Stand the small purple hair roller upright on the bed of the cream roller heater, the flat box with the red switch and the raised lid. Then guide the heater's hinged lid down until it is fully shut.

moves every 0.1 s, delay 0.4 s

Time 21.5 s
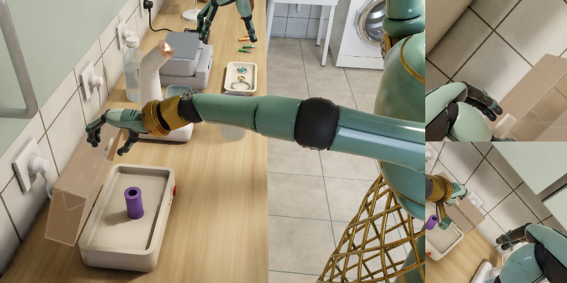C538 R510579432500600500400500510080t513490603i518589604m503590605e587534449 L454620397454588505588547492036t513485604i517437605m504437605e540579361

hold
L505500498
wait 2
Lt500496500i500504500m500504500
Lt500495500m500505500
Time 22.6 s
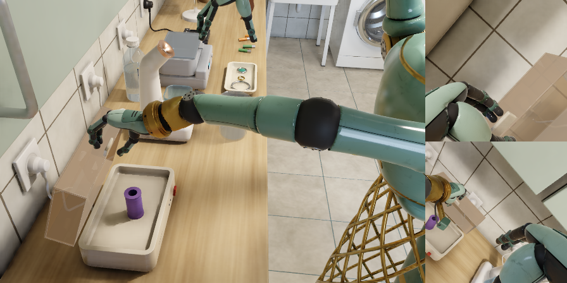C538 R510579432500600500400500510080t513490603i518589604m503590605e587534449 L455620397454588505588547492028t513481604i517441605m504441605e540579360

Lt500496500i500505500m500505500
Lt500496500i500505500m500505500
Lt500496500i500505500m500505500
Lt500495500i500505500m500505500
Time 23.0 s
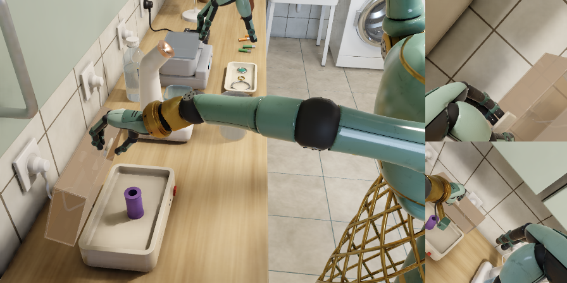C538 R510579432500600500400500510080t513490603i518589604m503590605e587534449 L455620397454588505588547492019t513477605i517445605m504446605e540579360

Lt500495500i500505500m500501500
Lt500495500i500505500m500499500
Lt500495500i500506500
Lt500498499i500502499m500502499
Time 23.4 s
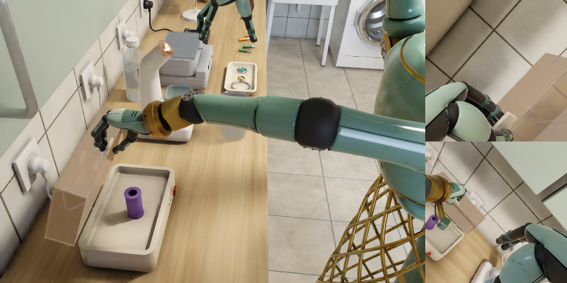C538 R510579432500600500400500510080t513490603i518589604m503590605e587534449 L455620397454588505588547492008t513472605i517451605m504452606e540579360

Lt500494498i500505498m500504499
Lt500492497i500506497m500505499
Li500504497m500503499
Lt501488496i500505497m500504499
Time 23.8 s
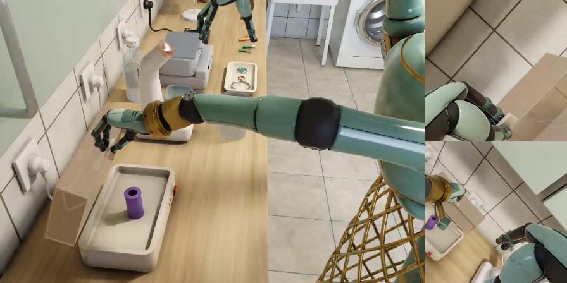C538 R510579432500600500400500510080t513490603i518589604m503590605e587534449 L455620397454588505588547492004t513469605i518453607m504451605e540579360

Lm500503499
Lt501490497
hold
L505500499500500502500
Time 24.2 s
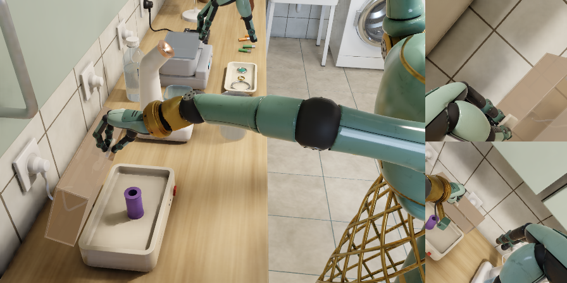C538 R510579432500600500400500510080t513490603i518589604m503590605e586534449 L455620397454589505588547492002t513469605i518455606m504454605e540579360

L508501499500500503500
L509502499500500504500
L510503499500500504500
L512504498501500504500
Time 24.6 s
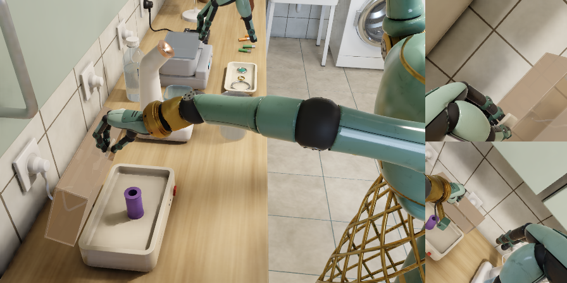C538 R510579432500600500400500510080t513490603i518589604m503590605e587534449 L455620397453588505588548492002t513469605i518455605m503454605e540578360

L513505498501500505500
L512505498500500506500
L512505499501500506500
L513505499501500506500
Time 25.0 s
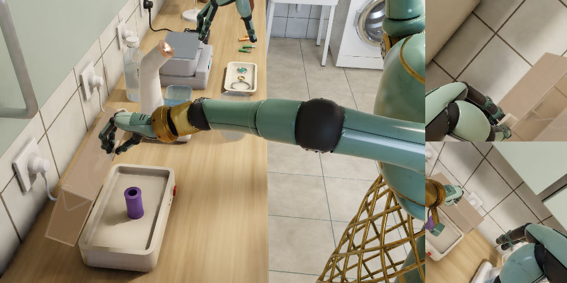C538 R510579432500600500400500510080t513490603i518589604m503590605e587534449 L458621396447585505584553492002t513469605i518455605m503454605e540577356

L513506498501500507500
L513507498500500507500
L513507498500500507500
L512507498501500507500
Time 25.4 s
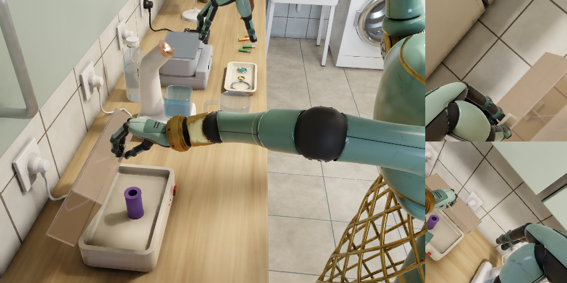C538 R510579432500600500400500510080t513490603i518589604m503590605e587534449 L463623396439579506579561492002t513469605i518455605m503454605e540578352

L512507498501500507500
L513508498501500507500
L513509499501500508500
L513510499501500507500
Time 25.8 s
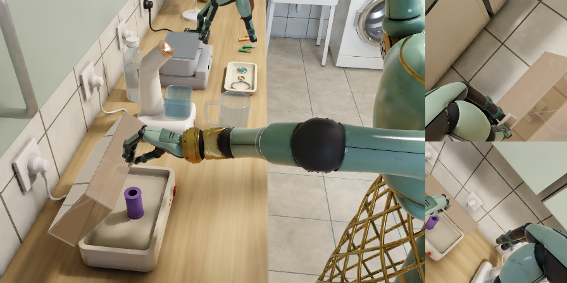C538 R510579432500600500400500510080t513490603i518589604m503590605e587534449 L467626396431572507572569493002t513469605i518455605m503454605e540581350

L512510499501500506500
L511510499500500506500
L510509499500500507500
L509509499501500506500
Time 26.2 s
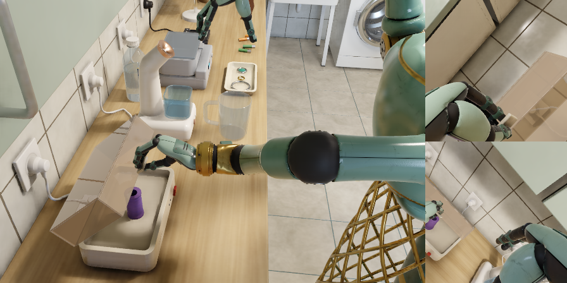C538 R510579432500600500400500510080t513490603i518589604m503590605e587534449 L471630395423564508563577494002t513469605i518455605m503454605e539586350

L509510499501500505500
L508509499500500505500
L507508500500500504500
L507507500501500503500
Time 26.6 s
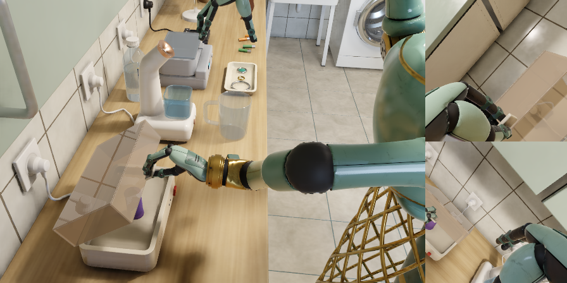C538 R510579432500600500400500510080t513490603i518589604m503590605e587534449 L475635395417556508555583495002t513469605i518455605m503454605e539592352

L507507499501500502500
L506506499500500502500i499507498m500504498
L505506499500500502500
L505505499
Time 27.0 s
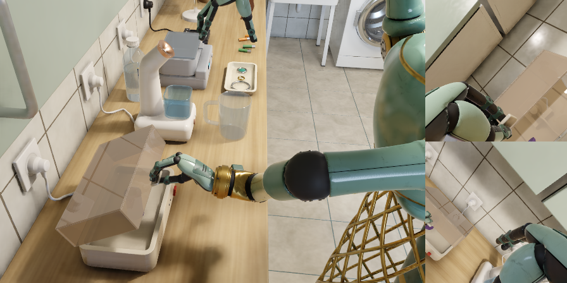C538 R510579432500600500400500510080t513490603i518589604m503590605e587534449 L477639395414550509550587496002t513469605i518455605m503454605e540597353

L504504499500500501500
L503502499
hold
hold
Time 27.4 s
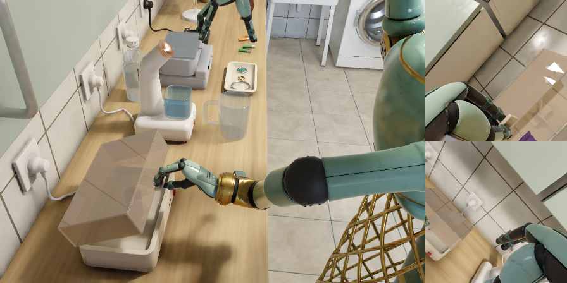C538 R510579432500600500400500510080t513490603i518589604m503590605e587534449 L479641394413548509548588496002t513470605i518455606m503455605e540600354

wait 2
L502499500
hold
L503500500
L504502501
L504504501500500501500
L504505500
